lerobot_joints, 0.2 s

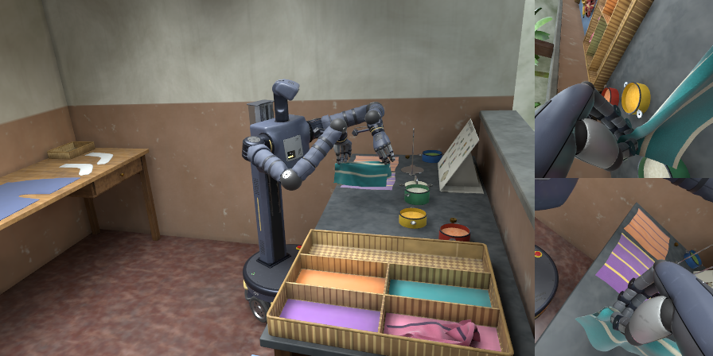R joints 75 13 -48 99 104 -99 -33, 396 30 980, -1 1 -100, -51 86 1, 0, tips 17 36 123, 20 52 124, 5 46 125, -12 47 122, -28 90 109. L joints 109 45 -95 105 81 -57 -1, 587 127 982, 37 20 -91, -50 86 -1, 0, tips 16 -31 123, 20 -44 123, 5 -45 124, -12 -47 121, -28 -90 109. Torso joints 552. Base. Camera 1634 -1478 1630, -72 61 -34, 67 74 -8
{"right_j1.pos": 75.0, "right_j2.pos": 13.2, "right_j3.pos": -48.3, "right_j4.pos": 99.2, "right_j5.pos": 104.3, "right_j6.pos": -99.2, "right_j7.pos": -33.1, "right_grip.pos": 0, "right_thumb_x.pos": 17.1, "right_thumb_y.pos": 36.1, "right_thumb_z.pos": 122.7, "right_index_x.pos": 20.2, "right_index_y.pos": 51.7, "right_index_z.pos": 124.2, "right_middle_x.pos": 4.5, "right_middle_y.pos": 46.1, "right_middle_z.pos": 125.0, "right_ring_x.pos": -12.1, "right_ring_y.pos": 46.6, "right_ring_z.pos": 121.8, "right_little_x.pos": -27.6, "right_little_y.pos": 90.4, "right_little_z.pos": 108.8, "left_j1.pos": 109.2, "left_j2.pos": 44.9, "left_j3.pos": -94.8, "left_j4.pos": 105.3, "left_j5.pos": 81.2, "left_j6.pos": -57.0, "left_j7.pos": -1.3, "left_grip.pos": 0, "left_thumb_x.pos": 15.5, "left_thumb_y.pos": -30.7, "left_thumb_z.pos": 123.4, "left_index_x.pos": 20.2, "left_index_y.pos": -44.5, "left_index_z.pos": 123.4, "left_middle_x.pos": 4.8, "left_middle_y.pos": -45.4, "left_middle_z.pos": 124.1, "left_ring_x.pos": -12.1, "left_ring_y.pos": -47.2, "left_ring_z.pos": 121.2, "left_little_x.pos": -27.9, "left_little_y.pos": -90.2, "left_little_z.pos": 108.9, "t1.pos": 552.2, "forward.pos": 0.0, "left.pos": 0.0, "turn_left.pos": 0.0}

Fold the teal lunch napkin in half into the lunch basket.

{"right_j1.pos": 76.2, "right_j2.pos": 13.0, "right_j3.pos": -47.6, "right_j4.pos": 99.0, "right_j5.pos": 105.4, "right_j6.pos": -99.9, "right_j7.pos": -32.1, "right_grip.pos": 0, "right_thumb_x.pos": 15.9, "right_thumb_y.pos": 44.0, "right_thumb_z.pos": 120.1, "right_index_x.pos": 20.8, "right_index_y.pos": 49.0, "right_index_z.pos": 122.7, "right_middle_x.pos": 4.2, "right_middle_y.pos": 42.6, "right_middle_z.pos": 122.7, "right_ring_x.pos": -12.1, "right_ring_y.pos": 46.5, "right_ring_z.pos": 121.8, "right_little_x.pos": -28.0, "right_little_y.pos": 90.7, "right_little_z.pos": 108.9, "left_j1.pos": 110.0, "left_j2.pos": 44.8, "left_j3.pos": -94.0, "left_j4.pos": 104.4, "left_j5.pos": 82.7, "left_j6.pos": -58.1, "left_j7.pos": -2.5, "left_grip.pos": 0, "left_thumb_x.pos": 16.7, "left_thumb_y.pos": -40.9, "left_thumb_z.pos": 120.4, "left_index_x.pos": 19.8, "left_index_y.pos": -39.3, "left_index_z.pos": 121.0, "left_middle_x.pos": 4.8, "left_middle_y.pos": -44.3, "left_middle_z.pos": 123.5, "left_ring_x.pos": -12.1, "left_ring_y.pos": -47.5, "left_ring_z.pos": 121.6, "left_little_x.pos": -27.7, "left_little_y.pos": -90.3, "left_little_z.pos": 109.0, "t1.pos": 552.2, "forward.pos": -0.1, "left.pos": 0.0, "turn_left.pos": 0.0}
